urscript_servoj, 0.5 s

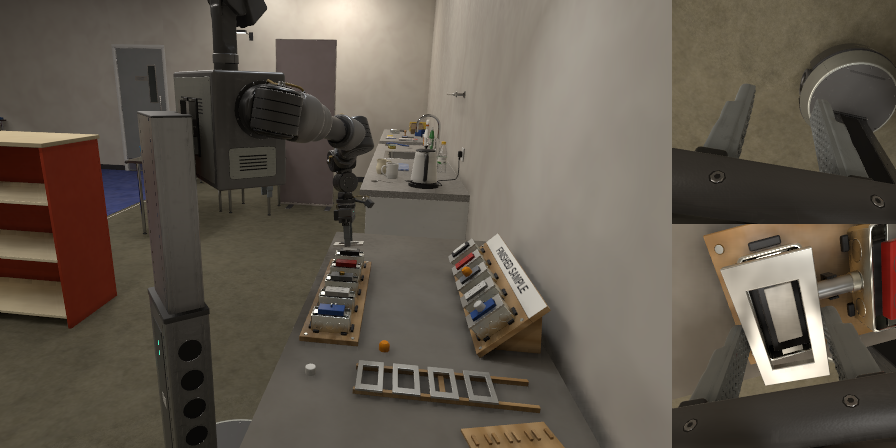R joints 79 -23 -120 51 -74 6 27, 485 58 103, -1 -18 -98, -64 -76 15, 57. L joints 101 74 -122 122 -70 -8 -44, 357 468 205, 0 0 -100, 2 -100 0, 45. Torso joints 929. Base. Camera -358 -1184 619, 51 81 -29, 85 -53 2
servoj([1.3731, -0.4101, -2.0996, 0.8855, -1.2860, 0.1075, 0.4766]) # right
rq_move(123) # right
servoj([1.7706, 1.2949, -2.1367, 2.1316, -1.2245, -0.1481, -0.7600]) # left
rq_move(151) # left
set_torso([0.929])
set_base([0.000, 0.000, 0.0000])

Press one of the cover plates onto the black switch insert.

servoj([1.3004, -0.4086, -2.0263, 0.7963, -1.3280, 0.0140, 0.3904]) # right
rq_move(148) # right
servoj([1.7698, 1.2950, -2.1369, 2.1314, -1.2235, -0.1487, -0.7603]) # left
set_base([0.000, 0.000, 0.0006])
